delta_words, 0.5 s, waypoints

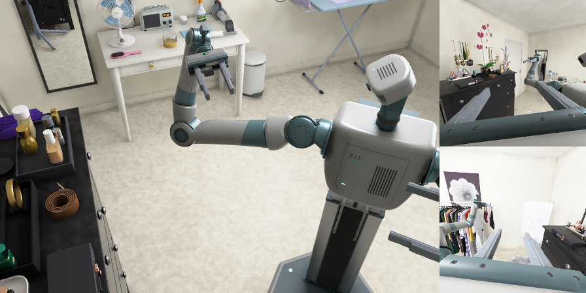R -4 668 973, 27 16 -95, -96 11 -26, 62. L 399 688 543, -84 7 53, 52 -15 84, 128. Camera 1085, 0 67 74, 100 0 0

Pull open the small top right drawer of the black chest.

R left 171 down 125 away 47 tipaway 21 cw 28 tipright 8 L right 0 tipaway 0
